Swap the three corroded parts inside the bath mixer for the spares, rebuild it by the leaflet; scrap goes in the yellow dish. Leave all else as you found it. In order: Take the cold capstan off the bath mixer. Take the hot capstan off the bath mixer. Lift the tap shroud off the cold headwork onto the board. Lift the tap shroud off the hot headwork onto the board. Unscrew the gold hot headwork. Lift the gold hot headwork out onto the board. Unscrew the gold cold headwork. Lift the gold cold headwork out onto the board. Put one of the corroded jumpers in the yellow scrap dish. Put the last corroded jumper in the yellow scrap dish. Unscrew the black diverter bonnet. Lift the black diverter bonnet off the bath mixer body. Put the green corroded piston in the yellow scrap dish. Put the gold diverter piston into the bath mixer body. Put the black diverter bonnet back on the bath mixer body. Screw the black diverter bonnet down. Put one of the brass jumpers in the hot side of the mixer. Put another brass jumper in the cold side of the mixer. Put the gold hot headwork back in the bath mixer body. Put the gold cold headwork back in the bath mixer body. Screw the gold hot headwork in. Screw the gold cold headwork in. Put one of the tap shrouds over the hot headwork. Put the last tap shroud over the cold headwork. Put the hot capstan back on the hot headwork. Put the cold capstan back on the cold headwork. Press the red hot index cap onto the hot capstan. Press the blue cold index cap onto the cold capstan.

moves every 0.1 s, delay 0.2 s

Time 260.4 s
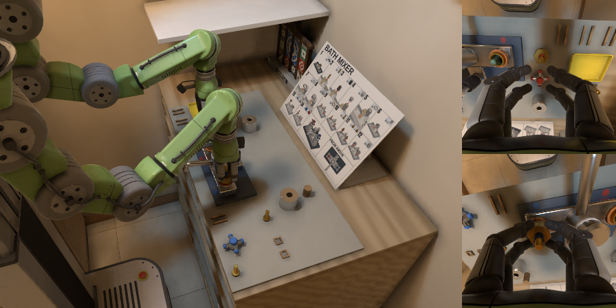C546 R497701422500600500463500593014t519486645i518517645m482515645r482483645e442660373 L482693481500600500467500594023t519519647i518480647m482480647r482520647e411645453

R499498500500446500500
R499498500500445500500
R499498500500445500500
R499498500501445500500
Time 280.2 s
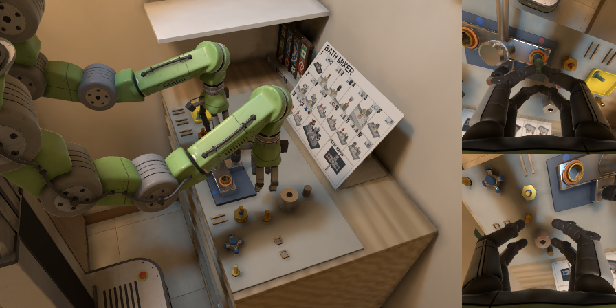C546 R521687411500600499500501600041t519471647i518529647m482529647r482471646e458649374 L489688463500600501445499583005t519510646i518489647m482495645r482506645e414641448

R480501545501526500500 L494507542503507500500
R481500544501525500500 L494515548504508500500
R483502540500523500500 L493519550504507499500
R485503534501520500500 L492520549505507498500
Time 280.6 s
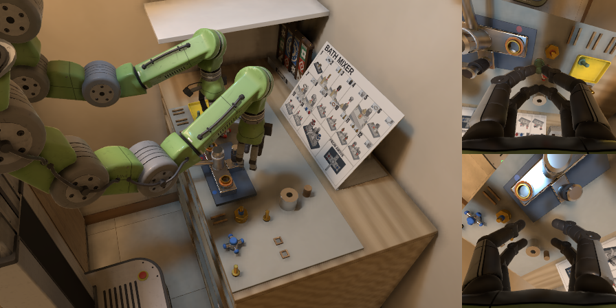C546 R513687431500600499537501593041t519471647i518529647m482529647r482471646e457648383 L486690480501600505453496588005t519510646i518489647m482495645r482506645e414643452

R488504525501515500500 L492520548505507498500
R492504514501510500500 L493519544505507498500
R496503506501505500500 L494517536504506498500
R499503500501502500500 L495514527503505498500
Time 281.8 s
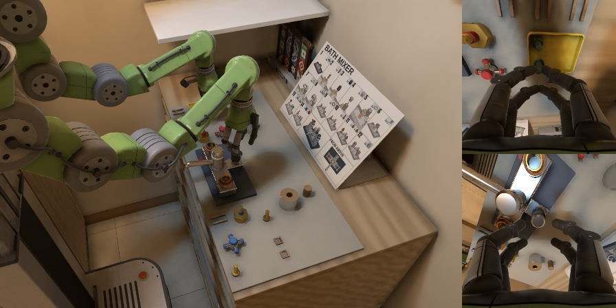C546 R508690443500600500559500581041t519471647i518529647m482529647r482471646e456647389 L483704510506599512466490594005t519510646i518489647m482495645r482506645e414650461

hold
R499499497 L500499498
hold
R500500497 L499498498
L499498498
hold
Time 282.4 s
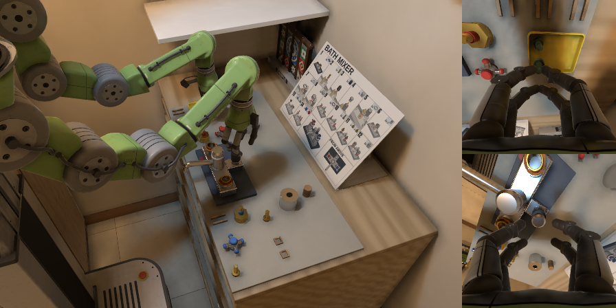C546 R509691443500600500559500581041t519471647i518529647m482529647r482471646e456647389 L483704510506599512466490594005t519510646i518489647m482495645r482506645e414650461

hold
R499503498 L499502499
R500509498 L498506499
R500519498 L498511499
R500524498t500503500i500497500m500497500r500502500 L498514499
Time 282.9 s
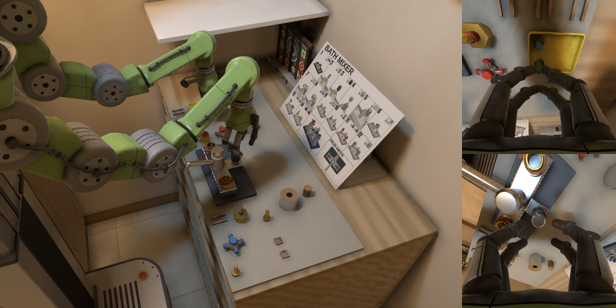C546 R509692442500600500558500581041t519471647i518529647m482529647r482471646e456648389 L483705510506599512466490594005t519510646i518489647m482495645r482506645e414650461

R499520498t500508500i500492500m500492500r500508500 L499511499
R499512499t500512500i500488500m500488500r500512500 L499506499
Rt500505500i500496500m500496500r500505500
Rt500509497i500487496m500487496r500512496
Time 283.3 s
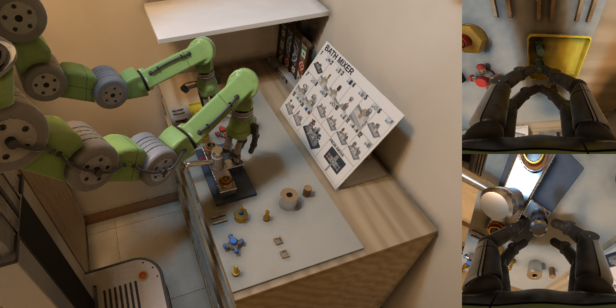C546 R509701442500600500559500581028t519478647i518522647m482522647r482477647e455649388 L482710510506599512466490594005t519510646i518489647m482495645r482506645e413652460

R499500498t500523489i500469484m500470485r500529485
Rt500534480i500453469m500457470r500543471
Rt500535479i500452466m500466474r500534475
Rt500537479i500450466m500469478r500531479
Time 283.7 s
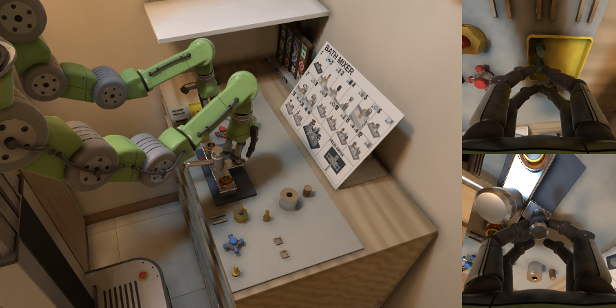C546 R509701442500600500558500581024t519480646i518521646m482505640r482494640e455649388 L482711510506599512466490594005t519510646i518489647m482495645r482506645e413652460

Rt500536479r500531479
hold
Lt500490496i500516493m500512494r500487494
R500499499500498500500t500535480i500451467r500530479 Lt500496499i500506498m500504498r500496498
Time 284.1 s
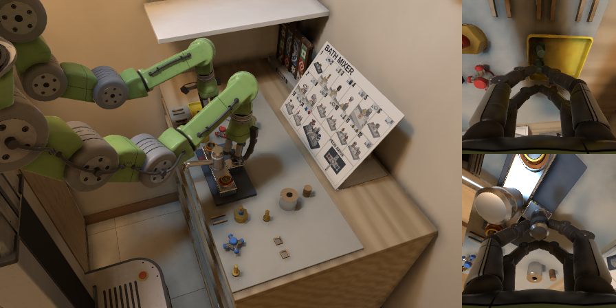C546 R509702442500600500558500581023t518481645i518520646m482504640r482495640e455650388 L482711510506599512466490594005t519510646i518489647m482495645r482506645e413652460

R500499500500494500500 L500498499t500501500i500499500m500499500r500501500
R501498502500481500500t500534481i500452469m500470479r500529480 Lm500499500
R502498504500466500500 Lt500502499i500498500m500499500r500502500
R501498506501453500500 L499495499i500498500m500498500r500502500
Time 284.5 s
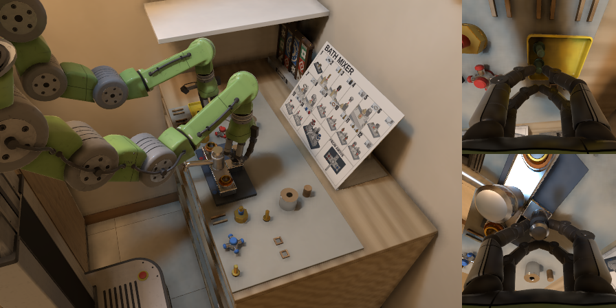C546 R509702443500600499541501591023t520481645i518520646m482504640r482495640e455649388 L482710510506599512466490594009t519512647i518487647m482493646r482507646e413652461

R500498507501446500500t499531483i500455473m500473482r500526483 L499491498t500502500
R498498508501443500500t499526489i500462481m500480489r500519490 L499484497t500507500i500494499m500490500r500509500
R496498507500442500500t499522491i500468485m500486493r500514493 L501478495499500500500t500509501i500493500m500488501r500512501
R494498506500442500500t499519493i500471488m500489495r500511496 L505472491498500501500t500506500i500494500m500489501
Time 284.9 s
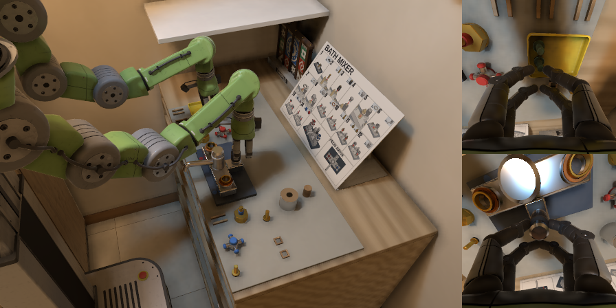C546 R510702446500600500475500597023t519481646i518520646m482505641r482495640e456647391 L482707509506599513466490594015t519515646i518484647m482490646r482510646e413651460

R493499505500444500500t500516494i500475490m500493497r500507497 L509470486496500502500
R493499503501449500500t500514495i500479492m500496498r500504498 L514474481495500503500r500503500
R494499501501458500500t500510497i500485495m500498499r500502499 L516480478494501503500
R496499499500477500500t500504499i500495499m500499500r500501500 L515488478494501503500r500501500
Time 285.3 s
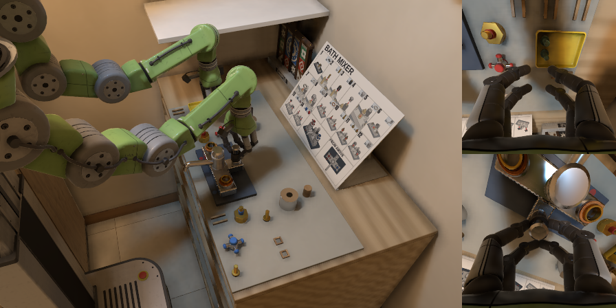C546 R507701449500600500412500548024t519480646i518520646m482506642r482494642e455645392 L486696504504600508467494594026t519521646i518479647m482479646r482520646e417645461

R499499498500497500500t499500500i500501500m500499500r500501500 L512494482495500503500t500501500
R502500497500519500500t500499500m500501500r500499500 L508499488496500502500
R504500496500535500500t500498500i500501500r500499500 L504500494
R504499494500547500500t500498500i500501500m500502500r500498500 L500500497
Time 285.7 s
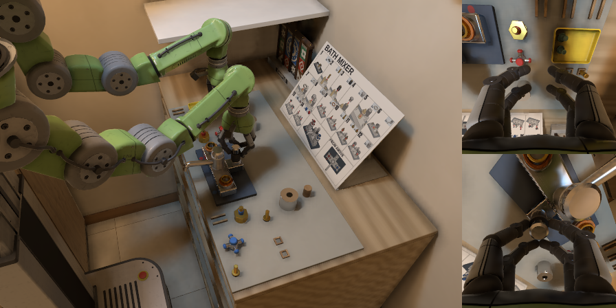C546 R507701449500600500408500540028t518478647i518523647m482507642r482493642e455645392 L492693497500600501467499595027t519521646i518478647m482479646r482521646e423640462

R505499493500554500500t500495500i500505500m500508501r500492501
R504499491500557500500i500506500m500515503r500486503
R503498490500557499500t500504500i500496500m500509504r500491504
R500499489500557500500t500505500i500495500
